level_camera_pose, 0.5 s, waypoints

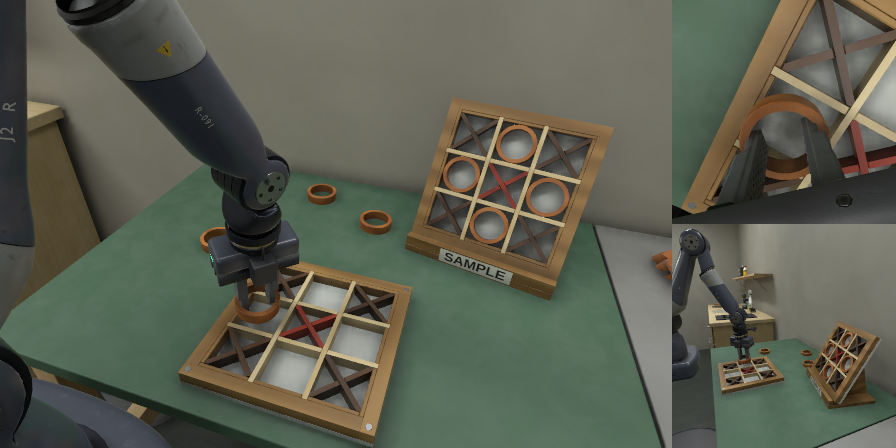R -107 449 454, -7 99 11, 89 1 46, 30. Base. Camera 506, 1 57 82, 100 -2 0
R473612363493599511589501546030 B500500500

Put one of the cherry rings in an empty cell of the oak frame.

R475614364494599511589500546033
